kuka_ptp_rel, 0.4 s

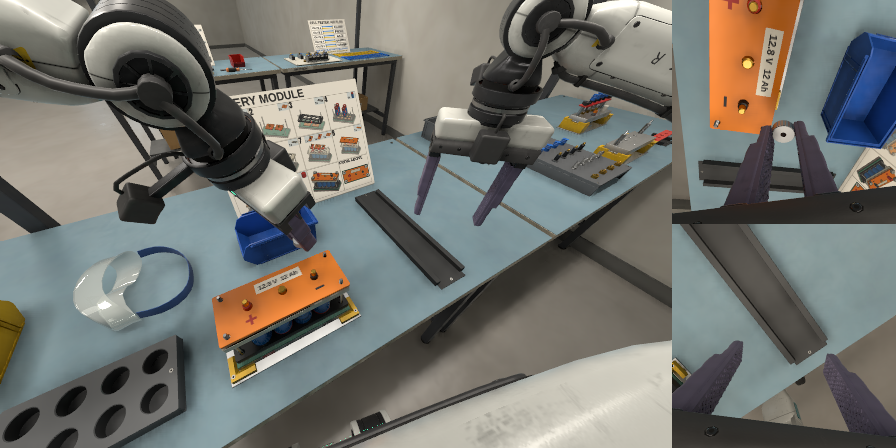R joints 115 66 -94 115 -73 103 -96, 381 -304 152, 0 -1 -100, -55 -84 0, 92. L joints 130 19 -109 111 -65 56 27, 396 -35 153, 19 -29 -94, 85 53 1, 24. Torso joints 305. Base. Camera 148 -23 426, 68 -20 -71, -28 -96 0

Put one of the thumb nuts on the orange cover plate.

R: PTP_REL {A1 -0.06, A2 -0.18, A3 -0.04, A4 -0.09, A5 -0.04, A6 -0.04, A7 0.06}
L: PTP_REL {A1 5.03, A2 -8.89, A3 2.54, A4 4.50, A5 0.55, A6 -4.53, A7 13.12}
L: GRIP(14.7)
